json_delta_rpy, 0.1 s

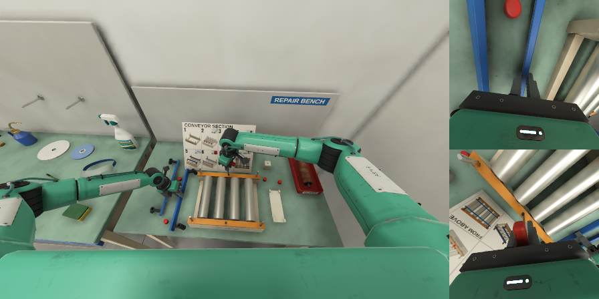R 569 -23 1024, 0 1 -100, -83 56 0, 15. L 481 243 882, -2 -37 -93, -7 -93 37, 11. Base. Camera 134 1 1674, 65 -1 -76, -1 -100 0

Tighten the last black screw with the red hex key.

{"right": {"position": {"x": 0.3, "y": -0.1, "z": 0.4}, "rotation": {"roll": 0.0, "pitch": 0.1, "yaw": 12.3}, "grip": 0.00}, "left": {"grip": 0.00}}
